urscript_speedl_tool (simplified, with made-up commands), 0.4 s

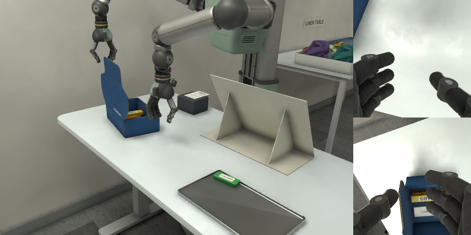R -341 345 1540, 1 100 0, 89 0 45, 34, tips 0 -27 145, 23 25 146, 0 25 147, -23 25 147. L -46 487 1171, 0 100 1, 83 0 -56, 45, tips 0 31 145, 23 -31 147, 0 -31 147, -23 -31 146. Base. Camera 1361, 1 38 92, 100 -2 0

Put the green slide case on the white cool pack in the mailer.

right: speedl(in_tool([-0.001, 0.000, 0.000, 0.00, 0.00, 0.00]), a=5)
right: rq_move(187)
right: set_thumb([0.000, 0.000, 0.000])
right: set_index([0.000, 0.000, 0.000])
right: set_middle([0.000, 0.000, 0.000])
right: set_ring([0.000, 0.000, 0.000])
left: speedl(in_tool([-0.041, 0.132, 0.010, 0.00, -0.02, -0.69]), a=5)
left: rq_move(162)
left: set_thumb([0.000, 0.000, 0.000])
left: set_index([0.000, 0.000, 0.000])
left: set_middle([0.000, 0.000, 0.000])
left: set_ring([0.000, 0.000, 0.000])
set_base([0.000, 0.000, 0.000])
